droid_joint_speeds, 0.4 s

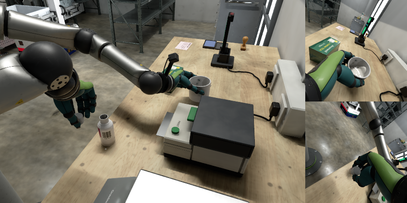R joints 87 13 -83 78 117 -74 -58, 489 91 163, 0 0 -100, -50 87 0, 19, tips 9 31 123, 24 64 125, 4 65 125, -12 60 121, -27 62 109. L joints 62 41 -72 68 2 -83 169, 733 477 79, 83 30 -47, 34 -94 0, 70, tips 15 -8 125, 21 -92 126, 4 -92 126, -12 -90 122, -27 -93 108. Camera 804 -209 502, -28 75 -59, 94 34 -1

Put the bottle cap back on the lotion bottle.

[0.00, 0.00, 0.00, -0.01, 0.00, -0.01, 0.00, 0.95, 0.001, -0.006, 0.004, 0.001, 0.005, 0.004, 0.000, 0.005, 0.002, 0.000, 0.000, 0.000, 0.000, 0.000, 0.000, -0.04, -0.03, 0.05, -0.03, -0.04, 0.02, -0.01, 0.43, 0.000, 0.000, 0.000, 0.000, 0.000, 0.000, 0.000, 0.000, 0.000, 0.000, 0.000, 0.000, 0.000, 0.000, 0.000]
